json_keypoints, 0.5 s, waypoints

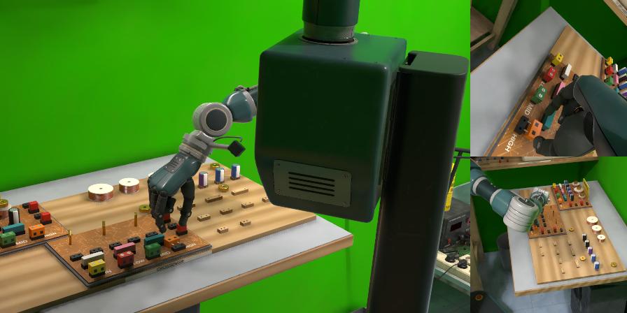R 376 -216 72, 0 0 -100, 49 87 0, 19, tips 14 23 125, 15 70 126, 6 43 74, -10 40 66, -21 39 60. Base. Camera -150 931 705, 31 -88 -36, -94 -35 4
{"arm": {"points": [376.0, -216.2, 191.6, 366.3, -233.4, 71.6, 385.5, -199.5, 71.5], "thumb": [14.5, 22.9, 124.5], "index": [15.1, 70.4, 125.7], "middle": [5.9, 43.4, 74.0], "ring": [-9.6, 39.8, 66.0], "little": [-20.9, 39.4, 59.7]}, "base": [0.0, 0.0, 0.000]}

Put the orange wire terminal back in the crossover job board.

{"arm": {"points": [377.0, -215.4, 159.3, 366.6, -234.1, 39.3, 387.2, -197.1, 39.2], "thumb": [14.6, 20.2, 124.5], "index": [14.9, 73.0, 125.6], "middle": [6.2, 43.4, 73.6], "ring": [-9.6, 39.7, 65.8], "little": [-21.1, 39.4, 59.4]}}
